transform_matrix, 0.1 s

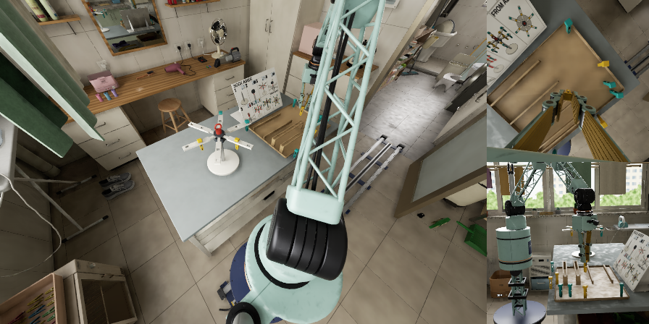R 550 -768 1013, 0 0 -100, -76 -65 0, 21. Base. Camera 39 163 1643, 48 -38 -79, -62 -78 0
matrix: 0.649 -0.761 0.001 0.550 -0.761 -0.649 -0.001 -0.768 0.001 0.000 -1.000 1.013; gripper: 0.021
base: 0.000 0.000 0.000

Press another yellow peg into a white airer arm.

matrix: 0.649 -0.761 0.003 0.553 -0.761 -0.649 -0.003 -0.755 0.004 0.000 -1.000 1.018; gripper: 0.000
